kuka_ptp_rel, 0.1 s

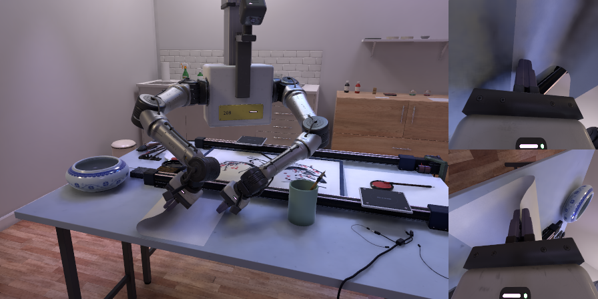R joints 89 31 -113 68 82 -105 65, 586 -348 870, -32 -57 -76, -36 -67 65, 2. L joints 73 2 -106 69 124 -46 17, 467 -165 776, -33 -60 -73, -36 -63 69, 0. Torso joints 281. Base. Camera 1481 -357 1333, -93 19 -31, 20 98 0

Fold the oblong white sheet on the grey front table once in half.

R: PTP_REL {A1 -1.10, A2 -2.04, A3 -0.25, A4 -2.75, A5 0.17, A6 0.74, A7 -0.39}
R: GRIP(0.0)
L: PTP_REL {A1 0.20, A2 0.04, A3 0.02, A4 0.21, A5 0.03, A6 -0.01, A7 0.19}
SET_torso({t1 -1.9})
